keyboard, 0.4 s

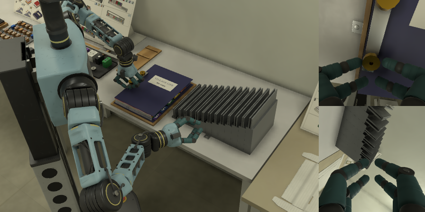R 62 1041 1026, 86 14 48, -22 -76 61, 9, tips 19 -13 131, 19 13 131, -19 13 131, -19 -13 131. L -214 1165 1422, 0 100 -1, 90 0 -44, 29, tips 19 23 109, 19 -22 109, -19 -13 108, -19 13 108. Base. Camera 1211, -5 67 74, 100 7 0

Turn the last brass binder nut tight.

R> x1 L> d4 r2 q12 z2 thumb 0 -3 -1 index 0 3 -2 middle 0 -1 0 ring 0 1 0
